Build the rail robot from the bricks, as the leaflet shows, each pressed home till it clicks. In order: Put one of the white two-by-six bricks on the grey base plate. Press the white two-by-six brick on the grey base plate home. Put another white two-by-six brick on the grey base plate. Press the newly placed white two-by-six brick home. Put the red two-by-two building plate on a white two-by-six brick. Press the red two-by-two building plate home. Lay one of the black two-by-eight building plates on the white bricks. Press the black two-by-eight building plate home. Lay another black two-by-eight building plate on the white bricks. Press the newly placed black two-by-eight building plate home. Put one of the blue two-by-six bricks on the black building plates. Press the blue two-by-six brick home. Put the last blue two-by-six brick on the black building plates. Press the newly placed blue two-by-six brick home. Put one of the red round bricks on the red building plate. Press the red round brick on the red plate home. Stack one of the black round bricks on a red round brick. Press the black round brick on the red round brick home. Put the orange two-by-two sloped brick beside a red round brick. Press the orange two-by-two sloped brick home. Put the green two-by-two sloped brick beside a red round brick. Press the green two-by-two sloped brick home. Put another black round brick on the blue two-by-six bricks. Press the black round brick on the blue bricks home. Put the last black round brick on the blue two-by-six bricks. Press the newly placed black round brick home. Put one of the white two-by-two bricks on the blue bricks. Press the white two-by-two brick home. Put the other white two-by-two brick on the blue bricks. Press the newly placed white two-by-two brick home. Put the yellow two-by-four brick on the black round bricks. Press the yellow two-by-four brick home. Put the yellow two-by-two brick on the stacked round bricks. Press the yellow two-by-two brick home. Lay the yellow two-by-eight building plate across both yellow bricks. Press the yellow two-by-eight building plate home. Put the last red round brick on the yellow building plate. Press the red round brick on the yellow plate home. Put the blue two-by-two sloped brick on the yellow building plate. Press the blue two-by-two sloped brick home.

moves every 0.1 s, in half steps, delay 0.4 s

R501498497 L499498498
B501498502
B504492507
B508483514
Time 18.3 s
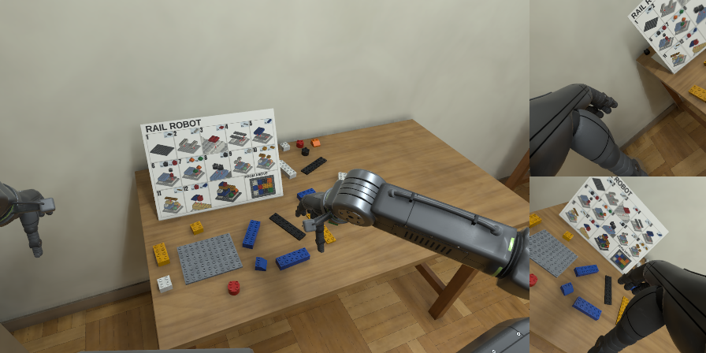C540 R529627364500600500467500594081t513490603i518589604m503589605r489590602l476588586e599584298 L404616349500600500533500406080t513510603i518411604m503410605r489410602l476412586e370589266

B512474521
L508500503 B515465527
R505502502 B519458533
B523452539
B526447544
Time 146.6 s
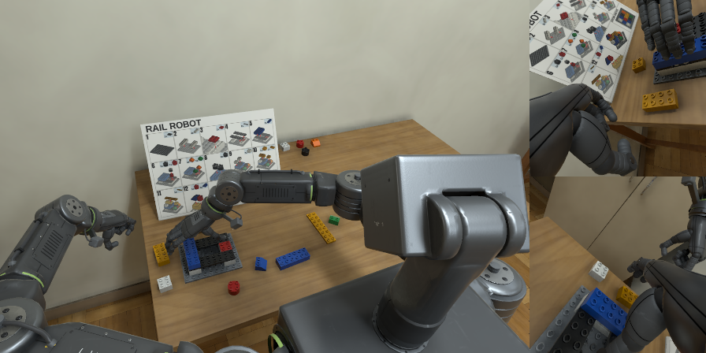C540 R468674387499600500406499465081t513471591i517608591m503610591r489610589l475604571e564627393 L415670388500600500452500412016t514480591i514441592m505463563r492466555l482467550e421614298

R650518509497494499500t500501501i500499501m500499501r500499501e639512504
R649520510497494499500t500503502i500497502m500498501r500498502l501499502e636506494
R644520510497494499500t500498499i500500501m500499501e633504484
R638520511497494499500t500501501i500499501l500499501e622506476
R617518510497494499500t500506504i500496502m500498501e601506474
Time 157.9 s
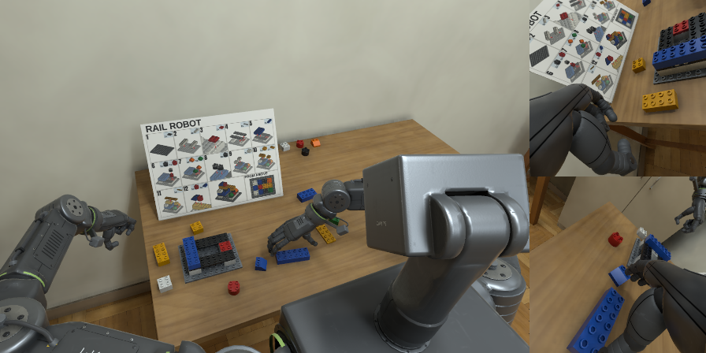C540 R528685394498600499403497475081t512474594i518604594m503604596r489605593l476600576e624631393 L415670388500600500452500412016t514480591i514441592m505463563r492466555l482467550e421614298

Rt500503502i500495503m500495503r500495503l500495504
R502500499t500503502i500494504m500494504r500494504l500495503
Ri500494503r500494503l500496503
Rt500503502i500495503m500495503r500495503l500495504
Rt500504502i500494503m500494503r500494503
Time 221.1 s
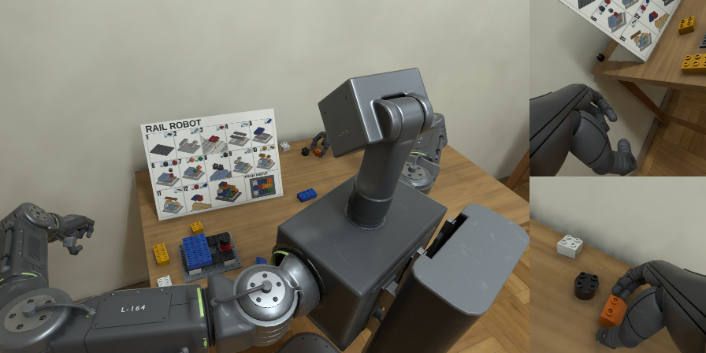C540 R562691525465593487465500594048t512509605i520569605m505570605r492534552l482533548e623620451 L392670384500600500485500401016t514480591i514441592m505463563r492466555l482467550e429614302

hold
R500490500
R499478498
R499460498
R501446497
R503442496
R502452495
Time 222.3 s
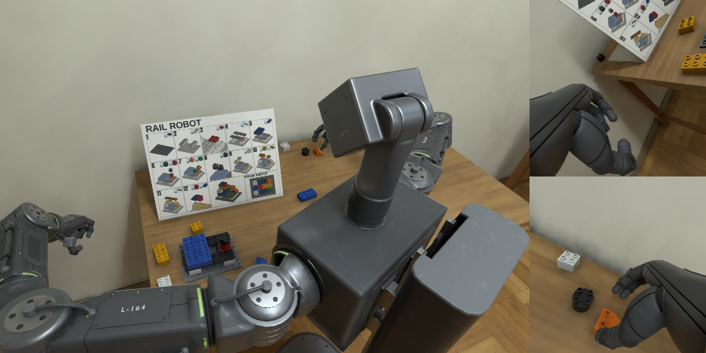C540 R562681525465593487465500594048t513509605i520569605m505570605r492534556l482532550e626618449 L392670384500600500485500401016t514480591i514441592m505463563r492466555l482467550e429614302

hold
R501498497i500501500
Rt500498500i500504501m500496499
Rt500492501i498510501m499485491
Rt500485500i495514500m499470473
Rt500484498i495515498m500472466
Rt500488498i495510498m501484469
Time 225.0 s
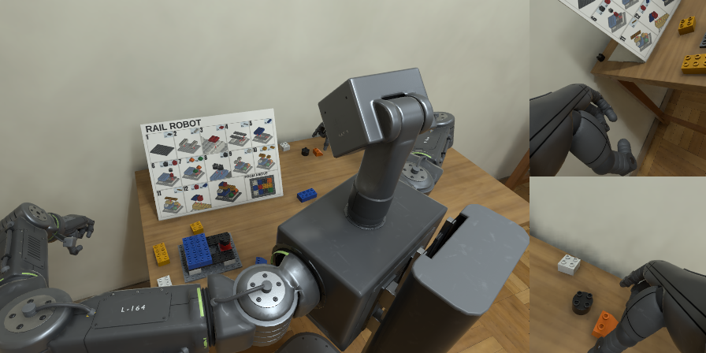C540 R562679525468594488465500594057t513491604i513586605m505536563r492534556l482532550e626616450 L392670384500600500485500401016t514480591i514441592m505463563r492466555l482467550e429614302

R489496496524502441500t500507500i500492499
R492496497520500454500t500505500
R496498496512500471500t500509500i500492500m500500499r500500499l500501499
R498498496t500501500i500499500m500501500r499500500l500501500
Rt500505500i500494500m500500499
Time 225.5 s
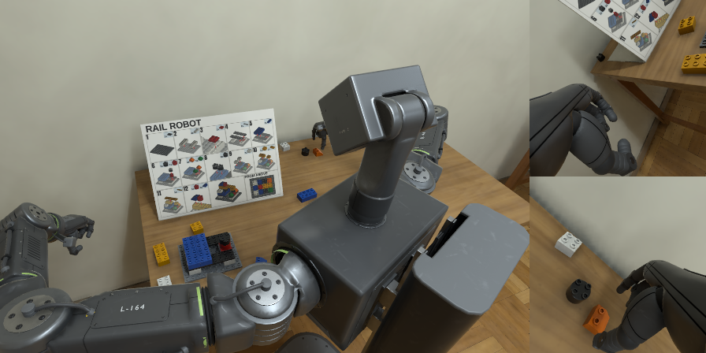C540 R561680524509600503464500593037t513505604i513574605m505536563r492534556l482532550e619614454 L392670384500600500485500401016t514480591i514441592m505463563r492466555l482467550e429614302

Rt500498500i500502500m500500501
hold
Rr501500500
R502506499
R500520500
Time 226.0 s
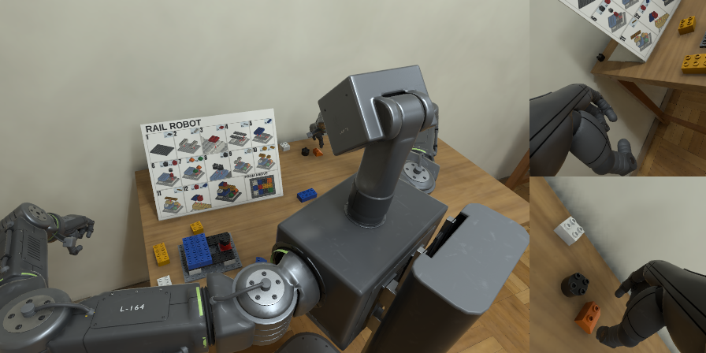C540 R561680524525596511464499593026t513512604i513565605m505537562r491534555l482533550e616613455 L392670384500600500485500401016t514480591i514441592m505463563r492466555l482467550e429614302

R500534500
R500544500
R500544500500502500500
R501542497
R501532497t500506500i500495500
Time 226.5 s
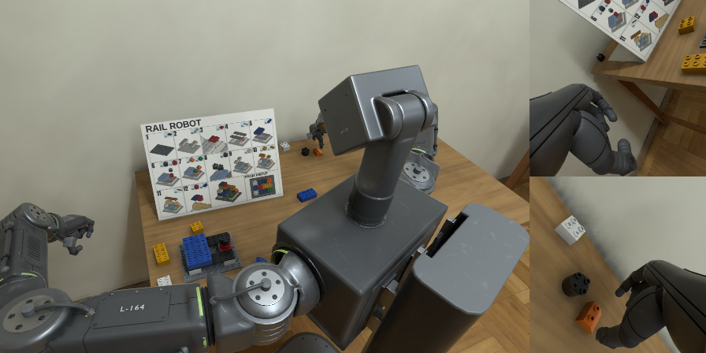C540 R560682524525596510464499593030t513510604i513568605m505537563r492534555l482533550e615614455 L392670384500600500485500401016t514480591i514441592m505463563r492466555l482467550e429614302

R502520499
R502510499i500495500
Rt500504500i500495500
Rt500504500i500495500
Rt500504500i500495500
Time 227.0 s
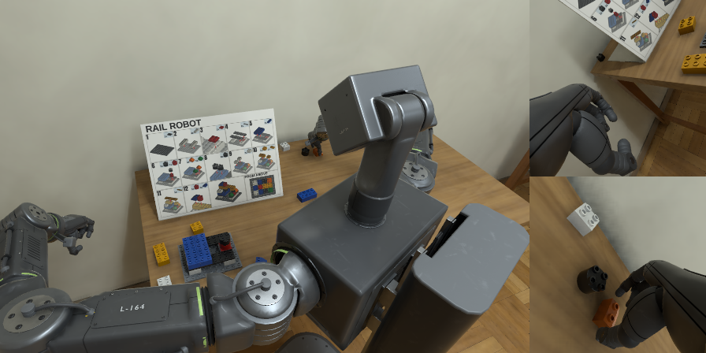C540 R560690524526596510465500594026t513512604i513566605m505537563r492534555l482533550e613616457 L392670384500600500485500401016t514480591i514441592m505463563r492466555l482467550e429614302

Rt500504500i500495500
Rt500501500i500498500m500500499
R503492496t501506499i501494499m500500498r500500499l500500499
R503480496t501510498i501490498m500500497r500500497l500500498
R503466496m500500497
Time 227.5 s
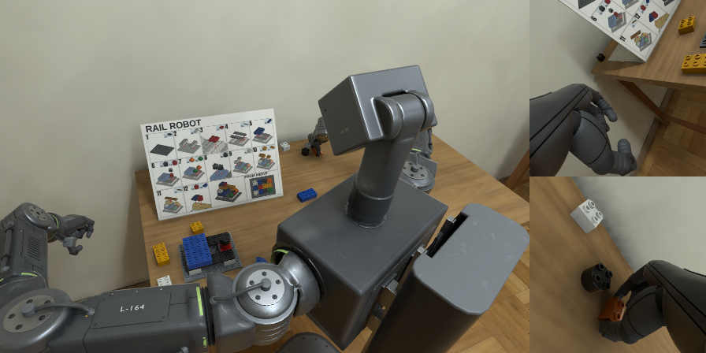C540 R560691525526596510465499594018t513518605i513560606m505537563r492534555l482533550e613616457 L392670384500600500485500401016t514480591i514441592m505463563r492466555l482467550e429614302

R502450499t501512497i501489497m500500497l501500498
R500446500m500500497r499500498l501500498
R501452502t500511498r499500498
R501464502m500500497r500500498l500500498
hold
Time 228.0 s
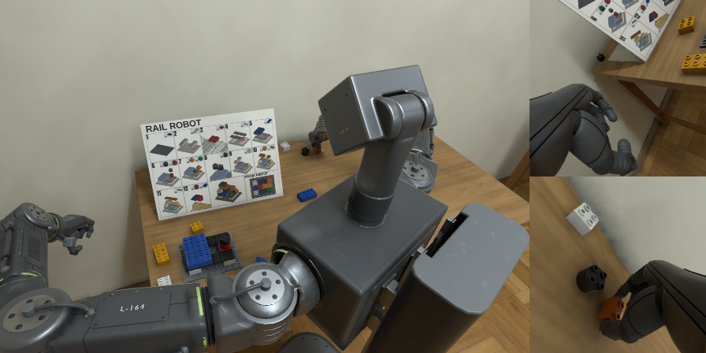C540 R561687524526596510465499594016t513519604i513559605m505537559r492534553l482533548e615615456 L392670384500600500485500401016t514480591i514441592m505463563r492466555l482467550e429614302

Rm500500498r500500498l500500498
Rm500500498r500500498
hold
Rt501511498m500501498r500501498l500501499
hold
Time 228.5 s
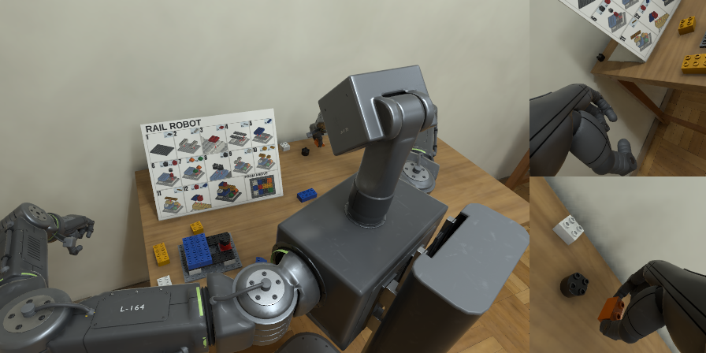C540 R561680525526596510465499594016t512519604i513558605m505537555r492534550l482533545e616614455 L392670384500600500485500401016t514480591i514441592m505463563r492466555l482467550e429614302

B496504497
B490512491
Rr499501499l500501499 B483521484
B476529478
B470536472
B465543467
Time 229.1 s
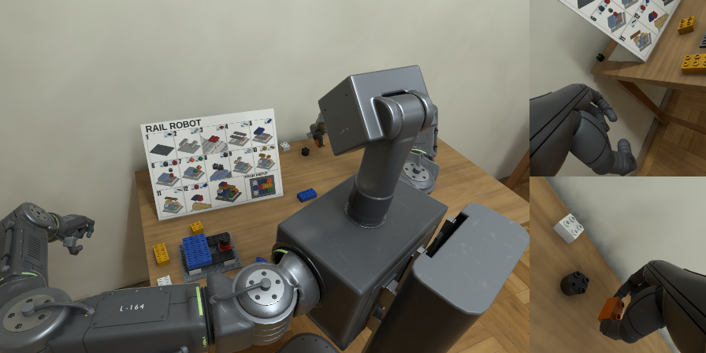C540 R563681523526596509466500594016t512519605i513558605m505538553r492535548l482534544e617614452 L393670384500600499484499401016t514480591i514441592m505463563r492466555l482467550e428614301

B461548463
B458552460
B457554459
B456554459
B457553459
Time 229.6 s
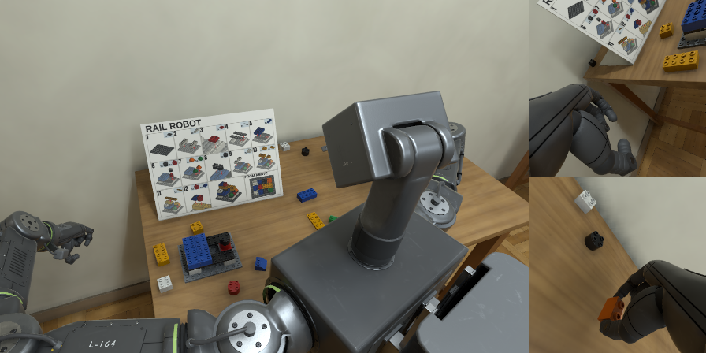C540 R577680496526596507476500597016t512519605i513558605m505538553r491535547l482535543e624614420 L394670376500600500474500404016t514480591i514441592m505463563r492466555l482467550e420614289

B459551461
B462547464
B466542468
B471535473
B477527479
